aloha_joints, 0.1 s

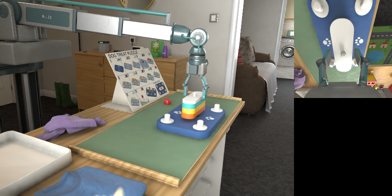R joints -10 84 181 181 0 -84 -77, 854 145 124, 0 0 -100, 100 -5 0, 66. Torso joints 712. Camera 1121 -847 389, -42 87 -27, 90 44 1
[-0.178, 1.461, 0.181, 0.181, 0.000, -1.465, -1.340, 0.68, 0.712]

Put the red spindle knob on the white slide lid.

[-0.181, 1.476, 0.180, 0.180, 0.000, -1.479, -1.354, 0.68, 0.712]
